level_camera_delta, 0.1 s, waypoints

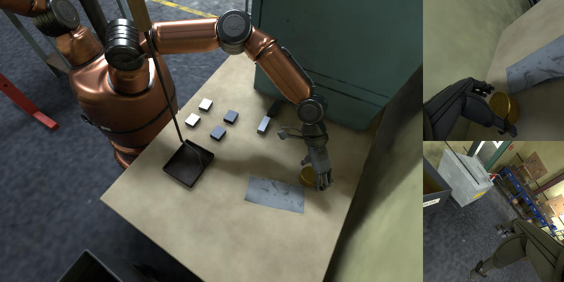R -727 419 227, 0 100 0, -55 0 -83, 81, tips 13 -10 103, 18 89 104, 3 90 105, -11 90 102. L 261 681 297, 2 100 -6, -28 6 96, 79, tips 13 7 104, 17 -85 106, 3 -85 105, -10 -86 102. Camera 717, -6 84 54, 100 7 0

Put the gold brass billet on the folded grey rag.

R500500500 L500514500500501500498t500499500i500500500m500499500r500500500
